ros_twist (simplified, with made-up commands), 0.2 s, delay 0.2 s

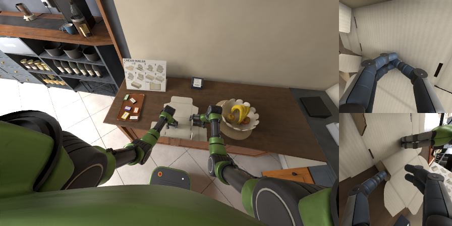R 559 -102 90, 9 70 -71, 9 70 71, 40, tips 0 -29 146, 12 28 146, -12 28 147. L 519 39 15, 0 -51 -86, 1 86 -51, 0, tips 0 -2 142, 12 -4 145, -12 -4 146. Base. Camera 97 12 939, 50 9 -86, 18 -98 0

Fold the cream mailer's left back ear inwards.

right_twist: {linear: {x: 0.000, y: 0.000, z: 0.000}, angular: {x: 0.00, y: 0.00, z: 0.00}}
right_gripper: {position: 0.039}
right_thumb: {thumb_x: 0.000, thumb_y: 0.000, thumb_z: 0.000}
right_index: {index_x: 0.000, index_y: 0.000, index_z: 0.000}
right_middle: {middle_x: 0.000, middle_y: 0.000, middle_z: 0.000}
left_twist: {linear: {x: 0.000, y: 0.000, z: 0.000}, angular: {x: 0.00, y: 0.00, z: 0.00}}
left_gripper: {position: 0.000}
left_thumb: {thumb_x: 0.000, thumb_y: 0.000, thumb_z: 0.000}
left_index: {index_x: 0.000, index_y: 0.000, index_z: 0.000}
left_middle: {middle_x: 0.000, middle_y: 0.000, middle_z: 0.000}
cmd_vel: {linear: {x: 0.000, y: 0.000}, angular: {z: 0.00}}
